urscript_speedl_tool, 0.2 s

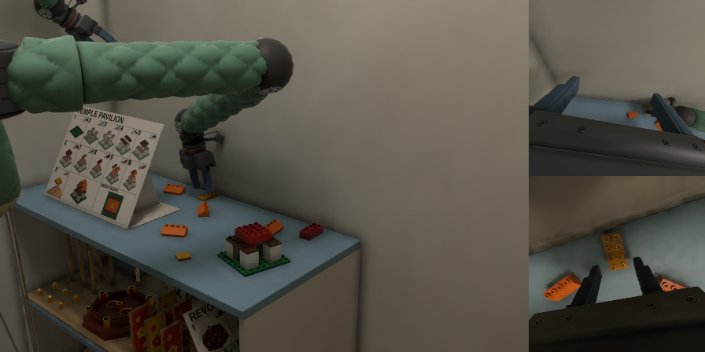R -193 602 1670, 12 99 12, 70 0 -71, 50. L -499 203 1883, 65 64 42, 65 -18 -74, 110. Base. Camera 643, 0 32 95, 100 1 0

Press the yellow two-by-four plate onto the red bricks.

speedl(in_tool([-0.016, -0.002, 0.081, 0.01, 0.04, -0.04]), a=5) # right
rq_move(138) # right
speedl(in_tool([0.000, 0.000, 0.000, 0.00, 0.00, 0.00]), a=5) # left
rq_move(0) # left
set_base([0.000, 0.000, 0.00])
